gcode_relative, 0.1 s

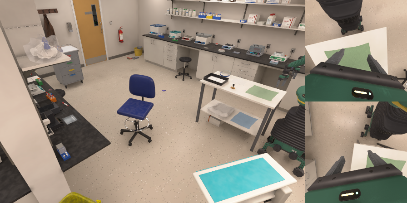R 338 -317 239, 0 0 -100, -40 91 -1, 86. L 387 41 210, 1 1 -100, 41 91 1, 86. Base. Camera 2 2653 1261, 62 -57 -54, -68 -74 0

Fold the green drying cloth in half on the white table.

T1 G91 G1 X3.2 Y6.8 Z-11.2 A0.0 B-0.1 C3.9 S79.9
T2 G91 G1 X0.1 Y4.7 Z-9.6 A0.3 B0.1 C-4.1 S79.9
